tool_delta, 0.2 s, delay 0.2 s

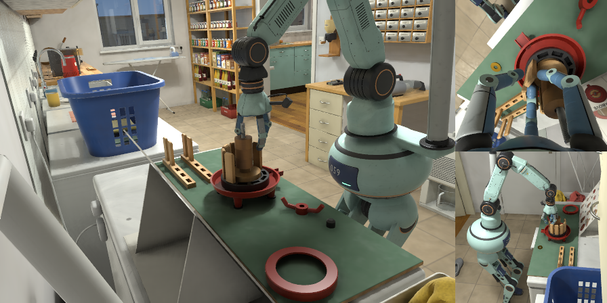R 64 322 934, 5 100 4, -70 6 -72, 26, tips 0 -22 147, 17 11 146, -17 11 146. Base. Camera 473, -2 34 94, 100 6 0

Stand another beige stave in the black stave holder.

R451496443498500507501t500500499i501500500m499500500 B500500500
